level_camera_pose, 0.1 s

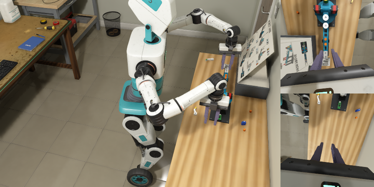R 311 1046 944, 0 100 0, 95 0 -30, 35. L 513 1097 1454, 0 100 0, -99 0 14, 36. Base. Camera 2110, -3 67 74, 100 4 0
R578762486500600500595500470035 L628774614500600500401500514036 B500500500

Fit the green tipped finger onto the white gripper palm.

R578761486 L628774625500600500402500481036
